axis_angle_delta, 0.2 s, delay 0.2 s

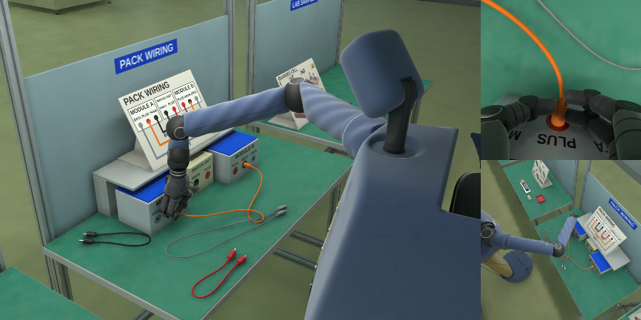R 839 -414 50, 10 -2 -99, 6 100 -1, 9, tips 0 -17 158, 15 12 160, -15 16 161. Base. Camera -50 917 1124, 38 -80 -47, -90 -43 1

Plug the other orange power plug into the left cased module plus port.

position: -0.2 0.0 0.7; rotation: 0.39 0.91 0.13 0.1; gripper: 0.0; thumb: 0.0 0.9 -0.6; index: 0.0 -0.5 -0.4; middle: 0.0 -0.8 -0.5
